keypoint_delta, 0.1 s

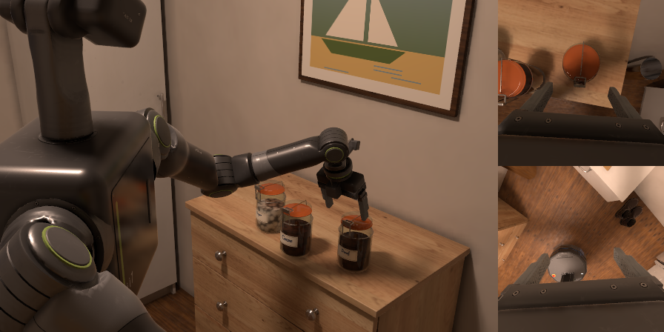R 311 668 470, 0 100 0, -6 0 -100, 110. L 249 640 1257, 25 93 27, 74 0 -67, 95. Camera 836, 0 38 92, 100 0 0

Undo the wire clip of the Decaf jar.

R500500500500500500500500500 L500526503469501525530501473
